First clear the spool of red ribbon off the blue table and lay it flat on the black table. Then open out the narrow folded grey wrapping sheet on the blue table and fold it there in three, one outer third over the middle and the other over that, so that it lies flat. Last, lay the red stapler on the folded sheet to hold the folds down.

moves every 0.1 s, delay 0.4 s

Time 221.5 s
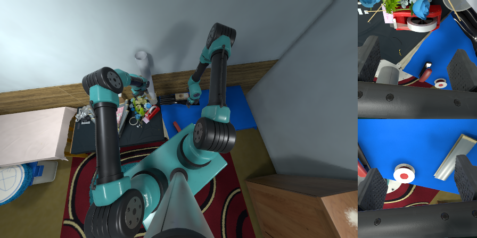C568 R527735381500600500579500561094 L417718390500600500579500561094

hold
R501503495 L496500496500499500500
R503507487500501500500 L490500489500498500500
R505512477500503500500 L482499480500497500500
R506517468500504500500 L474498472500496500500
R507521461500504499500 L468498465500495500500
R508524456500504499500 L466498462500494500500
R509526452500505500500 L464498460500493500500
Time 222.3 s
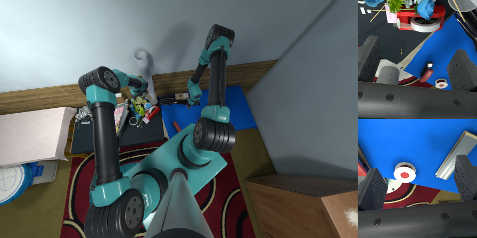C568 R528737377500600500580500560094 L414718387500600500578500562094

R509526452501505500500 L464498460500494500500
R509526453501505499500 L465498461500494500500
R509528454500505499500 L465499461500494500500
R508533461500505500500 L464499461500494500500
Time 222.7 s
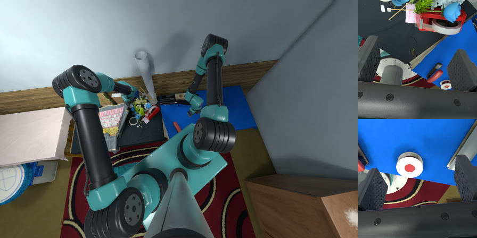C568 R531747359500600500584500555094 L400717371500600500573500569094

R506537470500503500500 L464498460500494500500
R504533481 L464498461500494500500
R502524491500501500500 L465498461500493500500
R501514498 L467499463500494500500
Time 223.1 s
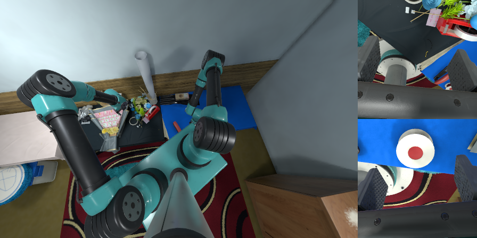C568 R535759339500600500588500548094 L384716354500600500566500575094

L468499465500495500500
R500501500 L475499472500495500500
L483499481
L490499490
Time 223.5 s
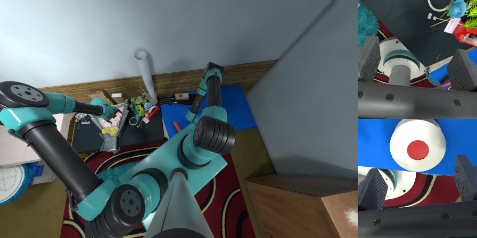C568 R536771332500600500589500546094 L369715337500600500558500581094

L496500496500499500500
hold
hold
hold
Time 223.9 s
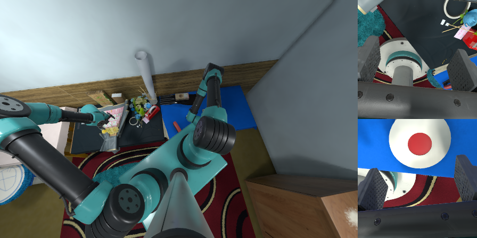C568 R536772332500600500589500546094 L359714326500600500554500584094

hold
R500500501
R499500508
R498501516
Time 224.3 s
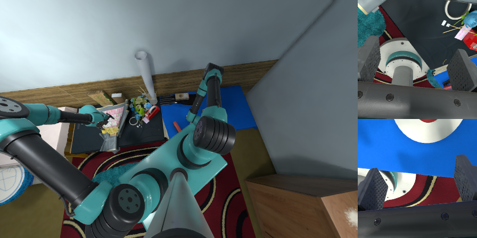C568 R536772332500600500589500546094 L359714326500600500553500585094

R497501526
R497502533
R497505531
R498509524
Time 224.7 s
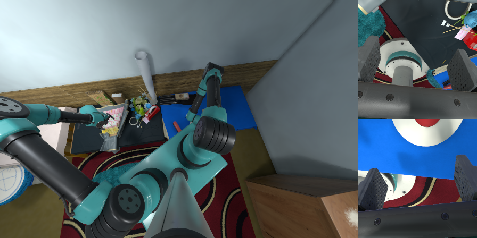C568 R536772336500600500589500546094 L359714326500600500553500585094

R499515514
R500519505
R500518500
R500515500
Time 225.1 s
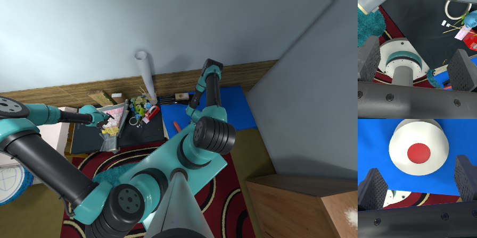C568 R535774347500600500589500546094 L359714326500600500553500585094

R500509500
hold
hold
hold
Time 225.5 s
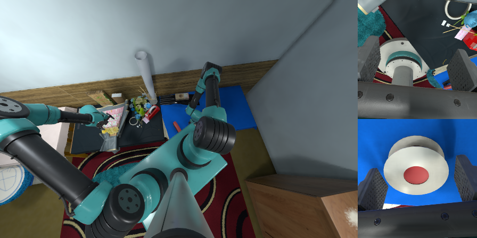C568 R535781350500600500589500546094 L359714326500600500553500585094

R500500500500500500497
hold
R500500500500500500497
R500500500500500500497
R500500500500500500497
R500500500500500500497
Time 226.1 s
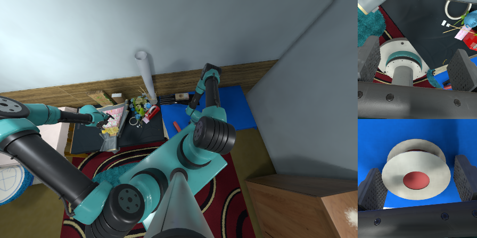C568 R535783350500600500589500546091 L359714326500600500553500585094

R500500500500500500497
R500500500500500500497
R500500500500500500497
R500500500500500500497
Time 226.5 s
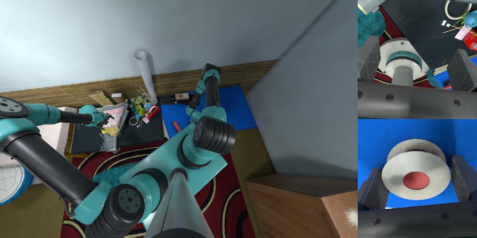C568 R535783350500600500589500546085 L359714326500600500553500585094

R500500500500500500497
R500500500500500500497
R500500501500500500497
hold
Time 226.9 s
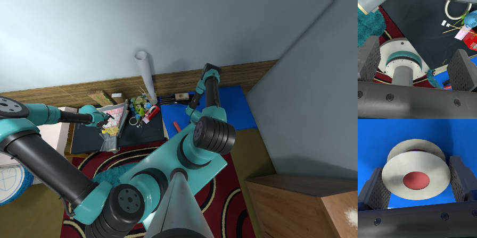C568 R535783350500600500589500546079 L359714326500600500553500585094

R500500500500500500497
hold
hold
R500490500
R499479500
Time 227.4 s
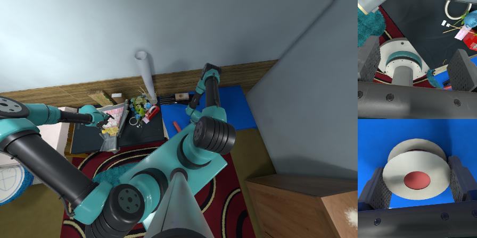C568 R535783350500600500589500546077 L359714326500600500553500585094

R496466500
R489458497
R475462494
R460473491500501500500
R450485489
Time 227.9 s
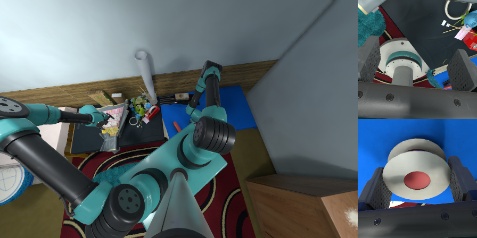C568 R534774350500600500589500546077 L359714326500600500553500585094

R447495488499501500500
R447500488500501500500
R446500488500502500500
R446500488
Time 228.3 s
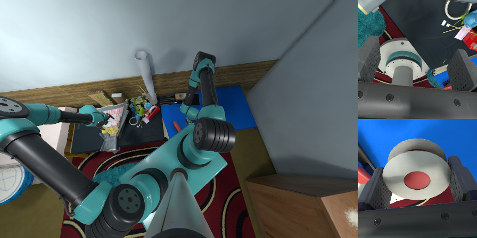C568 R521762347500600500589500545077 L359714326500600500553500585094

R446500488500501500500
R446500488
R446500488500501501500
R446500488
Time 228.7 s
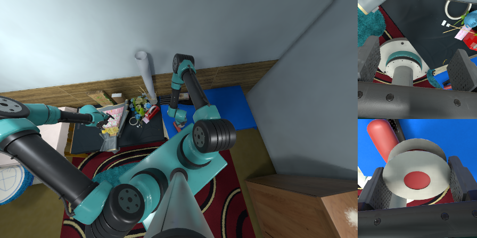C568 R495762341500600500590500543077 L359714326500600500553500585094

R446500488499501500500
R447500488499502500500
R446500489
R446501490500501501500
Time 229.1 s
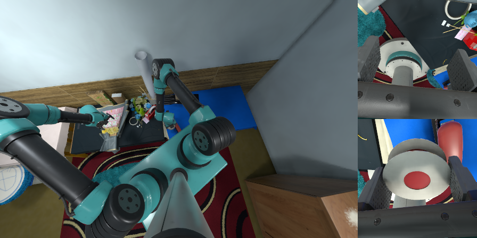C568 R471762335500600501591500542077 L359714326500600500553500585094

R447505489500501501500
R452515490
R458527492499501501500
R471538495
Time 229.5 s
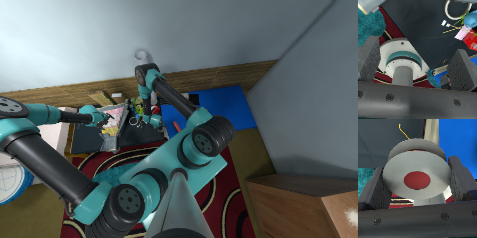C568 R450762331501600500592499540077 L359714326500600500553500585094

R485542498
R494534500
R499522501
R501511502
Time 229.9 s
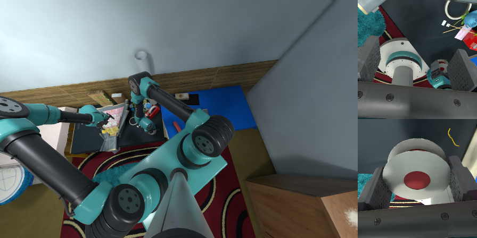C568 R430772326501600500592499538077 L359714326500600500553500585094

R501503501500500500500
hold
hold
R500501500
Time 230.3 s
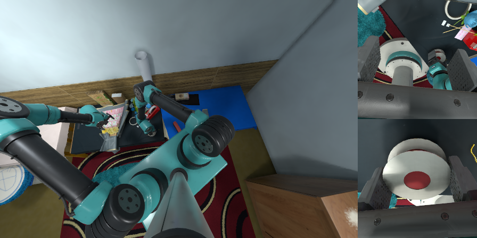C568 R428783326500600500592500538077 L359714326500600500553500585094

R500502500
R500504500
R500505500
R500505500
R500504500
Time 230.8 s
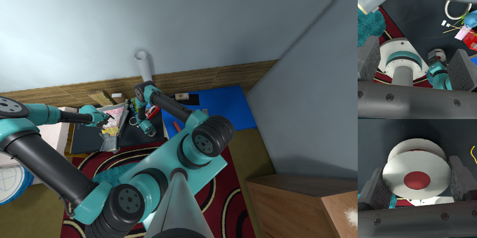C568 R428783326500600500592500538077 L359714326500600500553500585094

R500504500
R500500500
hold
hold
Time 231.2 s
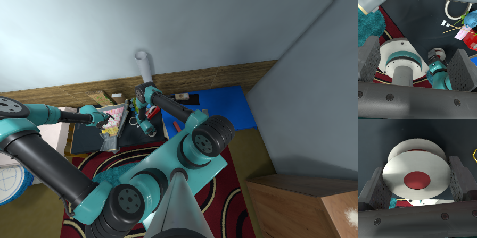C568 R428785326500600500592500538077 L359714326500600500553500585094

hold
hold
hold
R500500500500500500513
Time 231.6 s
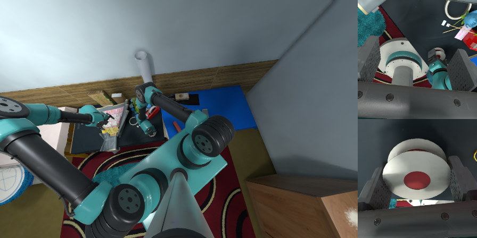C568 R428785326500600500592500538077 L359714326500600500553500585094

hold
hold
hold
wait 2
R500491500
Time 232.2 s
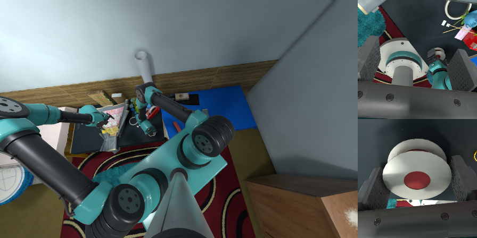C568 R428785326500600500592500538088 L359714326500600500553500585094

R500480500
R500467500500500500497
R503458501
R514456504500501500500
R527462507
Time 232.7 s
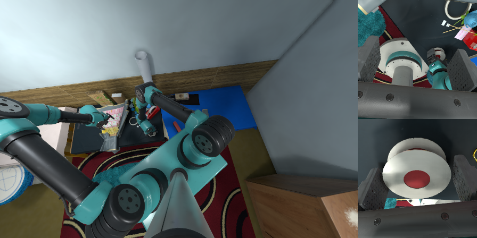C568 R428784326500600500592500538090 L359714326500600500553500585094

R539475511500502499500
R547489513500503499500
R552498514500504499500
R553501514500503499500
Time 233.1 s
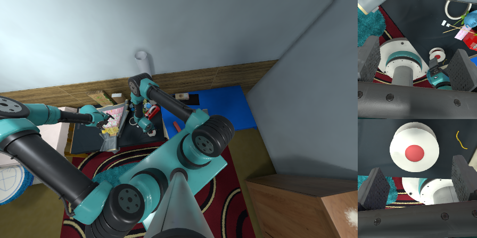C568 R432765327499600500593501538087 L359714326500600500553500585094

R553501515501503499500
R553501515501503500500
R552501514500503500500
R552501514500503499500
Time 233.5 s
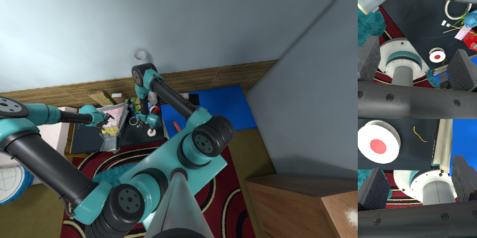C568 R450760332500600499594501534087 L359714326500600500553500585094

R553501514501503499500
R553502514501503499500
R552502515500503499500
R552501515500504500500
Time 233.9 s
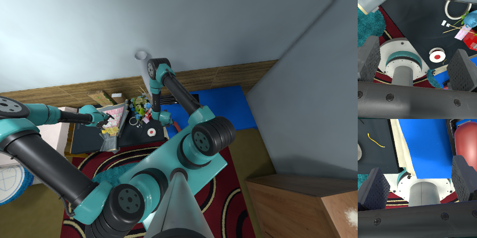C568 R472761338499600499595501530087 L359714326500600500553499585094

R552500515500504500500
R552501514500503499500
R551501514500503499500
R552501514501503500500
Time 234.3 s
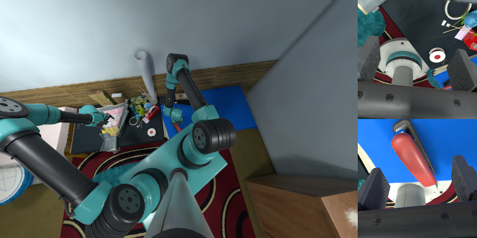C568 R495761345500600500597500526087 L359714326500600500553499585094

R552501515501503500500
R551500515500503499500
R551500514500503499500
R551500514500503500500
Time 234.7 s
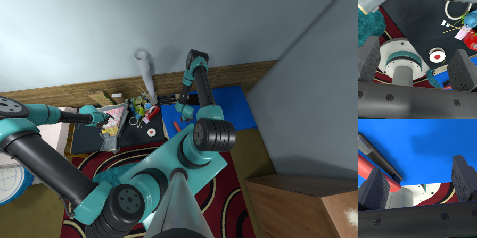C568 R520761352500600500598500520087 L359714326500600500553499585094

R551500515500503500500
R551502514500503500500
R546508512500503500500
R538514511
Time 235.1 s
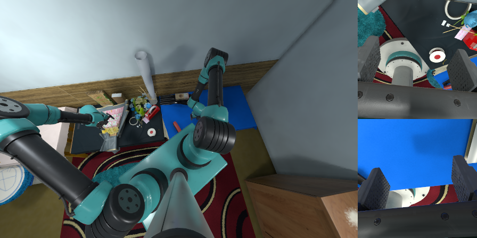C568 R543762358500600500599500516087 L359714326500600500553499585094

R524517507500501499500
R511516503
R502510501
hold
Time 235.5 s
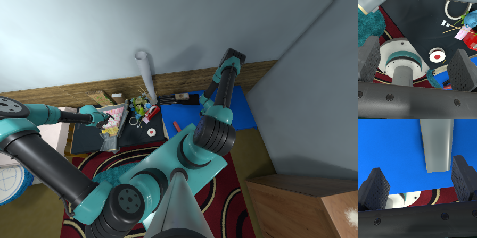C568 R564764364500600500599500512087 L359714326500600500553499585094

hold
hold
R500507502
R501515504
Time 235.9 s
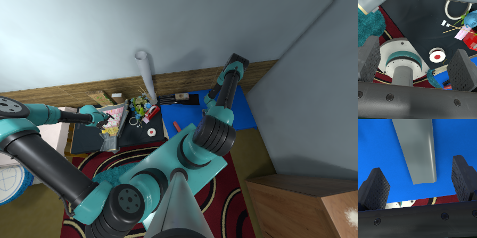C568 R568769365500600500599500511087 L359714326500600500553500585094

R501523505
R501527505
R501523504
R501516502
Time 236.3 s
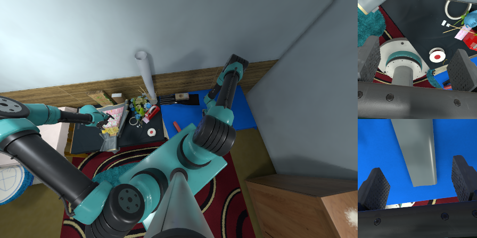C568 R568772366500600500599500511087 L359714326500600500553500585094

R500509501
hold
hold
hold
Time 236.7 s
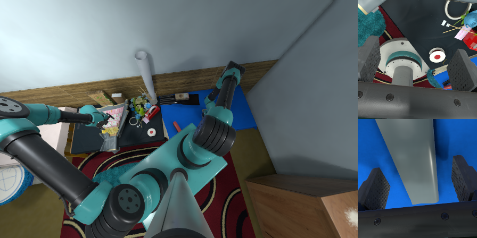C568 R569782368500600500599500511087 L359714326500600500553500585094

R500501500
R500502500
R500504499
R500505500
R500504500
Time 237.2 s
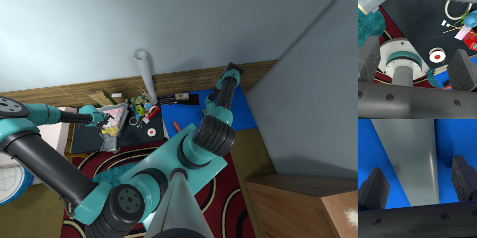C568 R569783368500600500599500511087 L359714326500600500553500585094

R500504500
R500504500
R500504500
R500504500
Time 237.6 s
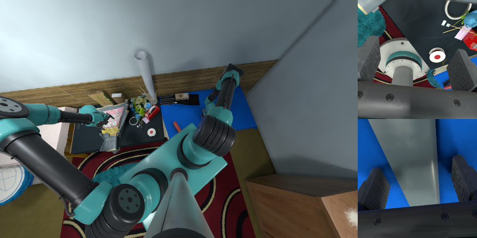C568 R569785368500600500599500511087 L359714326500600500553500585094

R500500500
hold
hold
hold
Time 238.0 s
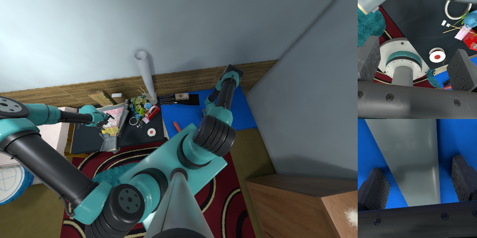C568 R568786368500600500599500511087 L359714326500600500553500585094

hold
hold
R501499501
R501498502
hold
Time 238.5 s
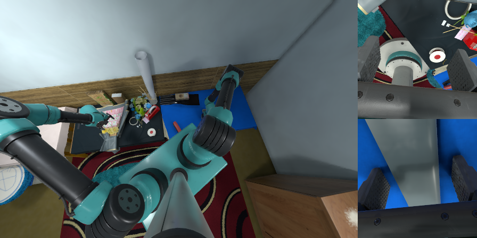C568 R568786368500600500599500511087 L359714326500600500553500585094

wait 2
R500500500500500500460
R500500500500500500460
R500500500500500500460
R500500500500500500465
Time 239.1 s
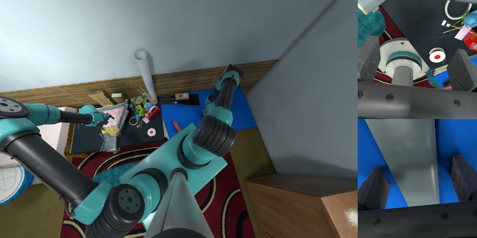C568 R569785368500600500599500511087 L359714326500600500553500585094

hold
hold
hold
hold
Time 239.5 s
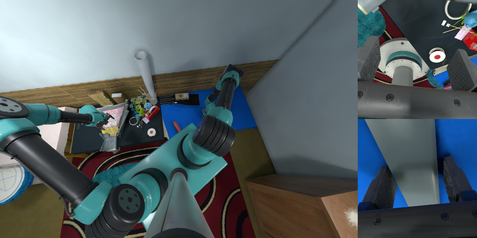C568 R569785368500600500599500511058 L359714326500600500553500585094

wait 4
R500501500500500497500
R500502500500500495500
hold
hold
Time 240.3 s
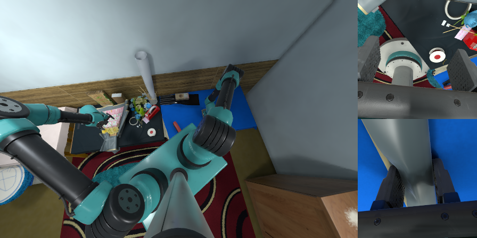C568 R569785368500600500599500511041 L359714326500600500553500585094

R500502500501500499500
hold
hold
hold
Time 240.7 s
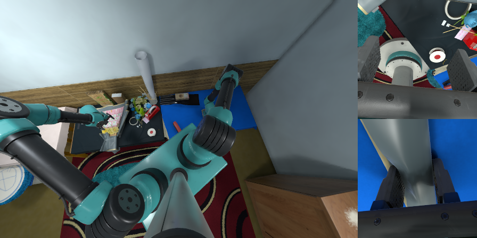C568 R569785368504600500599496511041 L359714326500600500553500585094

R500500500500500500500
hold
hold
hold
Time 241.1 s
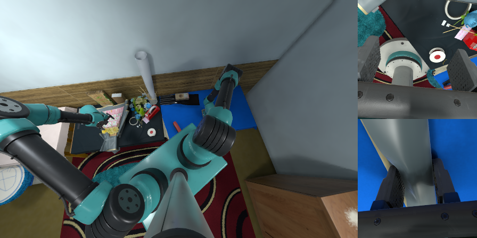C568 R569785368505600501599495511041 L359714326500600500553500585094

hold
R500500500500500500523
hold
hold
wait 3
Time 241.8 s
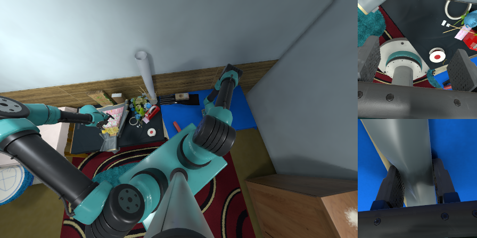C568 R569785368505600501599495511045 L359714326500600500553500585094

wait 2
R499499500501500491500
R499496500502500483500
R498496500502500481500
R498496500502500481500
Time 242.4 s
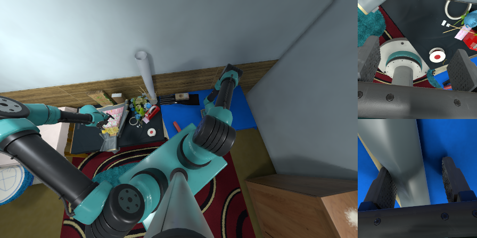C568 R569785368505600501599495511063 L359714326500600500553500585094

R498496500502500480500
R497496499502500480500
R497496499503500480500
R496496499503501480500
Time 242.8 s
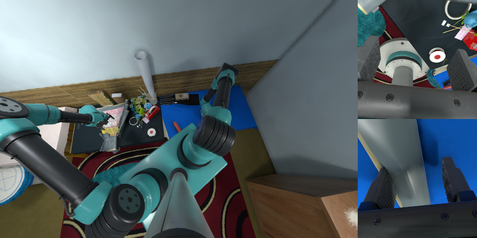C568 R568783368526597503596474511063 L359714326500600500553500585094

R496496500502501479500
R496497500502500480500
R496498500502500481500
R496498499502500483500
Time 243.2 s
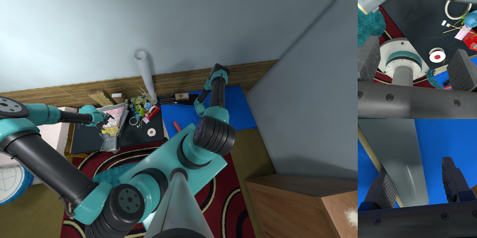C568 R567780368549587506587451510063 L359714326500600500553500585094

R499501500501500496500
R503505500499500510500
R505507500498500517500
R505508500498500519500
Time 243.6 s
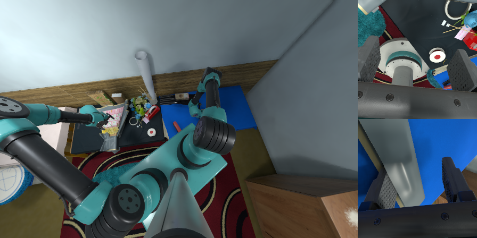C568 R565778368571570508569428508063 L359714326500600500553500585094

R505508500498500519500
R504509500498500519500
R504509500498500519500
R504509500498500519500
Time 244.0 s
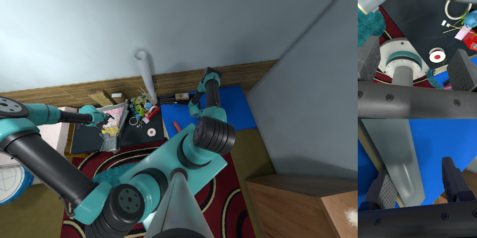C568 R566779368566575507574434509063 L359714326500600500553500585094

R503509500498500519500
R503509500498500519500
R502510500498500518500
R501509500498501517500
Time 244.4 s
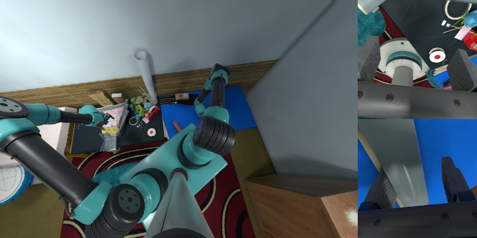C568 R567781368542591505590458510063 L359714326500600500553499585094

R501506500499500510500
R501504500500500503500
hold
hold
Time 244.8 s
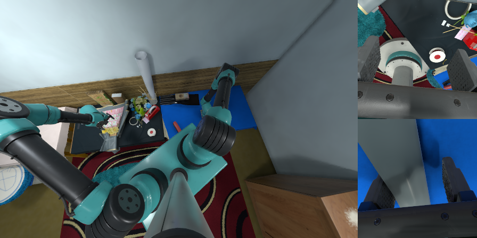C568 R568784368515599502598485511063 L359714326500600500553499585094

R501501500500500502500
R501500500499500505500
hold
hold
